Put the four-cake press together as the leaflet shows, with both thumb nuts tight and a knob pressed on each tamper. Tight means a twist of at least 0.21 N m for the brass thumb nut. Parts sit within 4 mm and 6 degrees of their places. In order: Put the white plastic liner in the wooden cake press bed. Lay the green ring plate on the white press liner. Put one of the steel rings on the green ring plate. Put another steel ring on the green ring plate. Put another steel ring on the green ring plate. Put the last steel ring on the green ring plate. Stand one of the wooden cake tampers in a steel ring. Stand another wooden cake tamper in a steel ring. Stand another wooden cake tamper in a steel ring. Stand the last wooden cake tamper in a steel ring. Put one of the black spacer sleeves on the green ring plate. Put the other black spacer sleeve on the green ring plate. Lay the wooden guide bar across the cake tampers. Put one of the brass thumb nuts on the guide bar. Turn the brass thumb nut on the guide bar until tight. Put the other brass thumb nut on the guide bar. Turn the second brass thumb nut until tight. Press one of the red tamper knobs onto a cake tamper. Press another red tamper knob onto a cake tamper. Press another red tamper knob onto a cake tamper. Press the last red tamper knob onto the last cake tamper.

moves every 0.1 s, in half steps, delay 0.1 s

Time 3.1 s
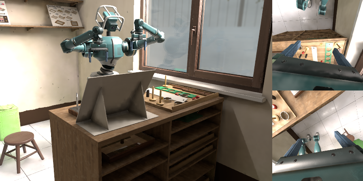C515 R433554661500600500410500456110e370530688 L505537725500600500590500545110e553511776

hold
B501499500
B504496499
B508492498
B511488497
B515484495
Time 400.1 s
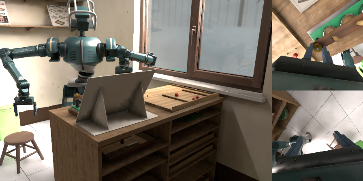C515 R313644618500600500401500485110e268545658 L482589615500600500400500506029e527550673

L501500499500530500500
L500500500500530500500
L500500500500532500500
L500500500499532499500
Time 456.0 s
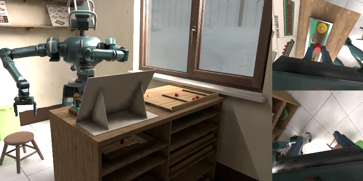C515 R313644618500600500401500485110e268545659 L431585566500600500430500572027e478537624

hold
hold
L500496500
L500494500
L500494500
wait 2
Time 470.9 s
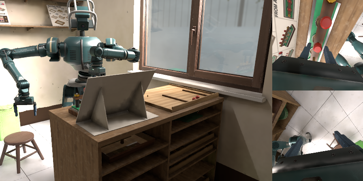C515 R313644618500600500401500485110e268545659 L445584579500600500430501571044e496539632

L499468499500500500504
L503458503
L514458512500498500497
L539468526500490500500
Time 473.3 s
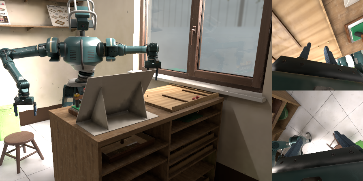C515 R313644618500600500401500485110e268545659 L535581634500600500400500491045e532534709

L588520532501472499500
L590522533501472499500
L591522534500470500500
L593522536499470499500
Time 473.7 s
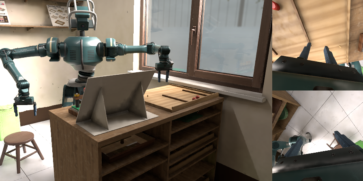C515 R313644618500600500401500485110e268545659 L554586642499600500405500470045e531533713

L593522539499472499500
L591520537501472499500
L591518534501470499500
L593520533499470499500
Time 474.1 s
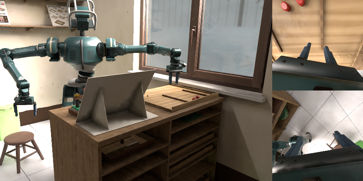C515 R313644618500600500401500485110e268545659 L571590649500600500412500452045e531532713

L590520533499472499500
L577518528501476499500
L565516521501480499500
L549512517500484497500
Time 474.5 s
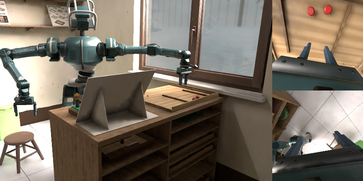C515 R313644618500600500401500485110e268545659 L591594657500600500425500434045e533536704

L534506512499490499500
L517502506
L506500500501498499500
hold
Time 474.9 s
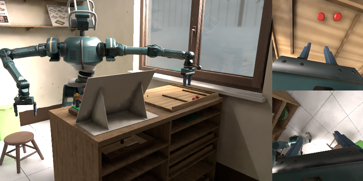C515 R313644618500600500401500485110e268545659 L596595659500600500428500431045e533537700

L499500499500500500500
hold
hold
hold
B496504494
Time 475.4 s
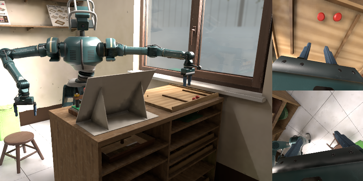C515 R313644618500600500401500485110e268545659 L595595659500600500428500431045e533537700

B490511484
L501502501 B484519472
B479526463
B475531457
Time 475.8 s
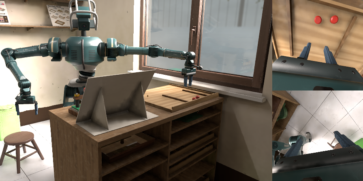C515 R313644629500600500400500490110e272545676 L597595653500600500424500435045e539537697

B472533454
B472533453
B474531455
B478527461
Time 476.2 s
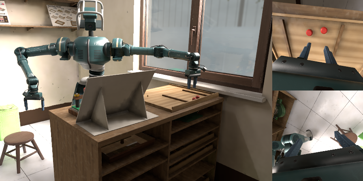C515 R316644651500600500400500502110e279545699 L601595641500600500417500445045e547537693

B482521470
B488514480
B495506491
hold
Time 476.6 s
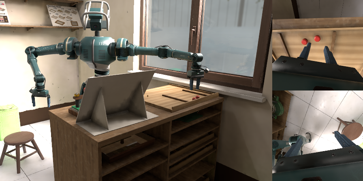C515 R320644669500600500401500512110e288545721 L603596631500600500412500453045e554537688

hold
hold
hold
hold
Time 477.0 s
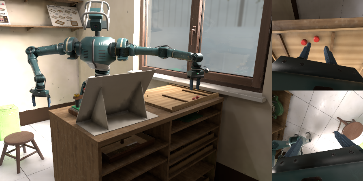C515 R320644669500600500401500512110e288545720 L603595631500600500412500453045e554537688

hold
L500510500
L503522500500500500503
L506536497
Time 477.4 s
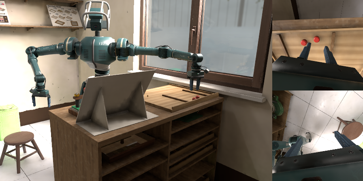C515 R320644669500600500401500512110e288545720 L603598631500600500412500453046e554537687

L506546497500500500494
L506548500
L504546504500500500496
L503542503
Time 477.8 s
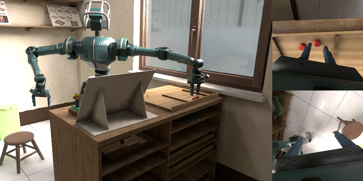C515 R320644669500600500401500512110e288545720 L604608631500600500412500453039e553540684

L501536501
L500526500
L500518500
hold
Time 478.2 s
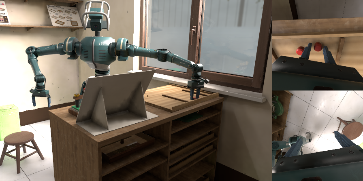C515 R320644669500600500401500512110e288545720 L604614631500600500412500453039e552543682

hold
hold
L501500499500498500492
hold
L500500497
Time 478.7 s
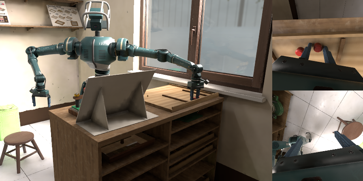C515 R320644669500600500401500512110e288545720 L604614631500600500412500453039e552543682

L500500497
hold
hold
L500500500500500500469
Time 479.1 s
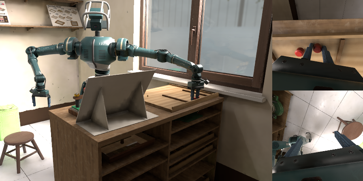C515 R320644669500600500401500512110e288545720 L604614630500600500412500452031e552543681

hold
hold
hold
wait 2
L501486499
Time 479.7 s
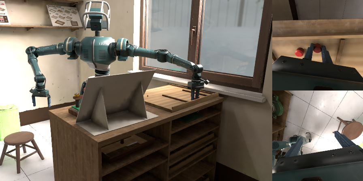C515 R320644669500600500401500512110e288545720 L604614630500600500412500452027e551543681

L501470499
L496456501500502500500
L484448501500506500500
L458450499500514500500
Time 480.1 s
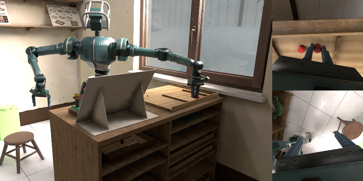C515 R320644669500600500401500512110e288545720 L603606630500600500411500454027e553539685

L428456500500524500500
L411460502500528500500
L405460502500530500500
L404462501501532501500
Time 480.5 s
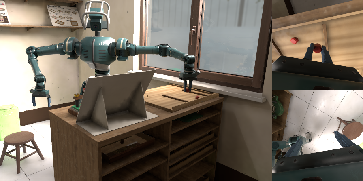C515 R320644669500600500401500512110e288545720 L586596630502600500404502472027e556532699

L401464501500532503500
L401466501500530503500
L402466502501530501500
L402468502501530501500e501502510
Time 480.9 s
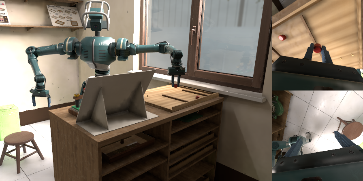C515 R320644669500600500401500512110e288545720 L565589630501600500400501495027e556529705

L404468504500532503500
L401468501500532503500
L400468499501532501500
L398468498501530501500
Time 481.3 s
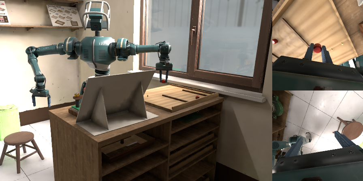C515 R320644669500600500401500512110e288545720 L544582630501600499402501519027e556530704

L402470497501530501500
L405474488501528501500
L409480477501524501500
L410490461500520500500
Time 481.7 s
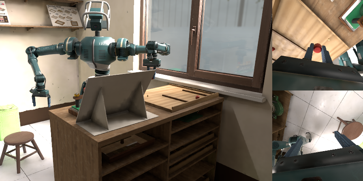C515 R320644669500600500401500512110e288545720 L526576628501600500407501536027e556532698

L409498449500518500500
L408500447500516500500e465524403
Re500500500 L409500451500514500500
L409500454500516500500e455516413
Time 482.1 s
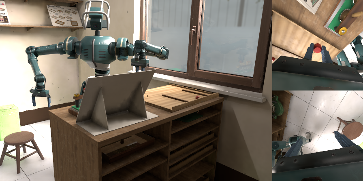C515 R320644669500600500401500512110e288544720 L504576617501600500413501549027e548540673

L410500453499516501500
L410496453499516501500
L410504453500516500500e439500425
L412502452500516500500
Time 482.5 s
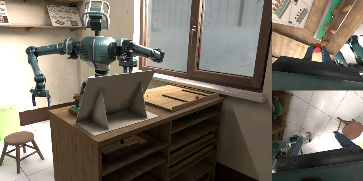C515 R320644669500600500401500512110e288545720 L484576606501600500420500560027e536541655

L415500452499514501500e436480439
Re500500500 L422500456499514501500e439474448
L427498459499512501500
L434500463500512500500
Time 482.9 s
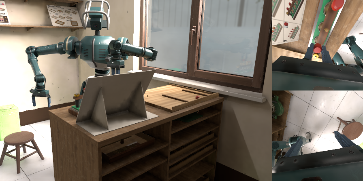C515 R320644669500600500401500512110e288544720 L469576597501600500426500567027e526538645

L443498469500510500500
L458508479499506501500
L475516488499504501500
L489522494
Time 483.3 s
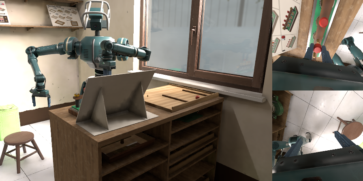C515 R320644669500600500401500512110e288545720 L458577591500600500430500571027e515537638

L497520497
L501512501
L501504501
hold
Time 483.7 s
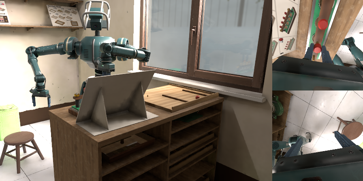C515 R320644669500600500401500512110e288545720 L457580591500600500430500572027e514539638

hold
L500502500
L500506500
L501510501
L501510501
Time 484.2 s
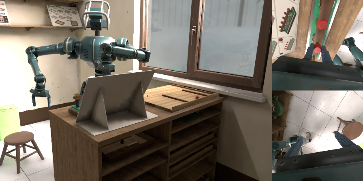C515 R320644669500600500401500512110e288545720 L457581591500600500430500572027e514539638

L500510500
L500510500
L500510500
L500510500
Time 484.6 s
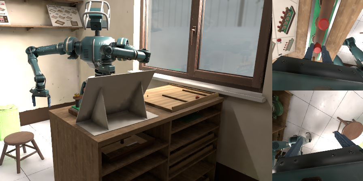C515 R320644669500600500401500512110e288545720 L457583591500600500430500572027e514540638

L500508500
L500508500
L499508499
L499510499
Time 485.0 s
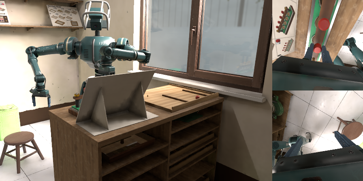C515 R320644669500600500401500512110e288545720 L457584591500600500430500572027e514541638

L499514499
L499502499
hold
hold
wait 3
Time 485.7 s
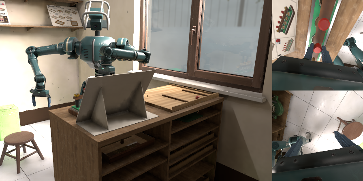C515 R320644669500600500401500512110e288545720 L457584591500600500430500572027e514541638

L500500500
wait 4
L499500499500500500517
hold
hold
hold
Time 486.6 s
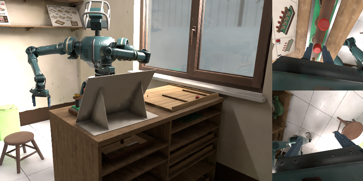C515 R320644669500600500401500512110e288545720 L457584591500600500430500572041e514541638

hold
hold
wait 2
L501486501
L504470502500500500504
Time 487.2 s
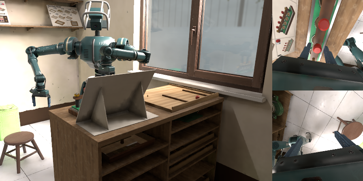C515 R320644669500600500401500512110e288545720 L457584591500600500430500572044e514541638

L507454504
L514448509500498500500
L539462523500494500497e539470521
Re500500500 L569484540500488500500
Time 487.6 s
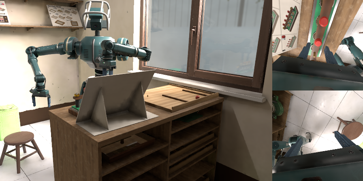C515 R320644669500600500401500512110e288545720 L460574592500600500429500571047e515537638

L585500551500486500500e581492555
Re500504503 L587506556500486500500
L584502555500486500500e575498567
L584508555503486500500
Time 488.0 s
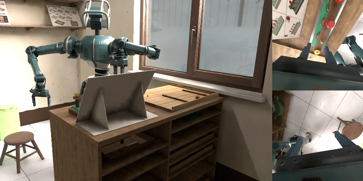C515 R320644669500600500401500512110e288545720 L480575605500600499422501562045e535536654

L585504557500486500500
L589508561500486500500
L586506561501486499500
L582506557503486500500
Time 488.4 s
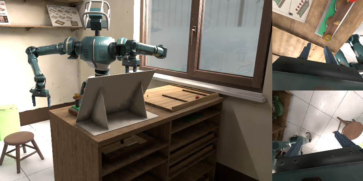C515 R320644669500600500401500512110e288545720 L498576618500600499416501554045e548535673

L582508548501486501500
L585510540500484500500
L591514529500482500500
L597520520501480499500
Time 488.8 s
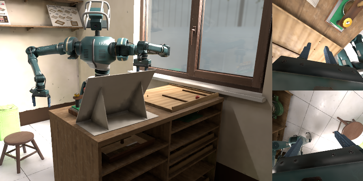C515 R320644669500600500401500512110e288545720 L514577627500600499411500545045e554534687

L599520516501480499500
L599520516500480500500
L602520516500480500500
L602522516500480500500
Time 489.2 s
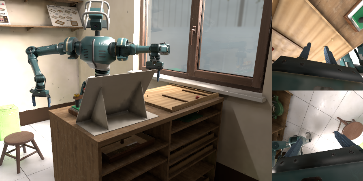C515 R320644669500600500401500512110e288545720 L538582631500600500404500529045e556532704

L602520516499480499500
L602520516500480497500
L600520515501480499500e500502517
L597522512500480500500
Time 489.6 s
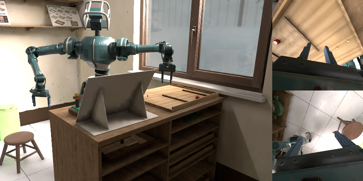C515 R320644669500600500401500512110e288545721 L560587635500600500401500514045e556531710

L597520512499480499500
L599520513499480499500
L599522513500480500500
L600524515501480499500
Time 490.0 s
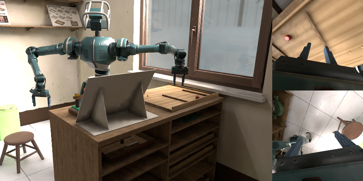C515 R320644669500600500401500512110e288545721 L582591638499600500400499499045e556531709

L600522518500480497500
L599518519499480499500
L593516516500480500500
L583516512500484500500
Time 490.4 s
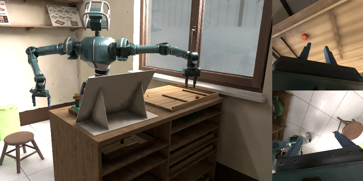C515 R320644669500600500401500512110e288545721 L603596643499600500401499484045e556533701

L564522506500488497500
L544528502500492497500
L524534499
L510538499500498500500
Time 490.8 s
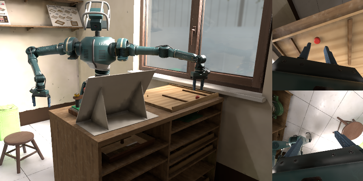C515 R320644669500600500401500512110e288545721 L613601644500600500403500478045e554537690

L501534501
L500524500
L499512499
hold
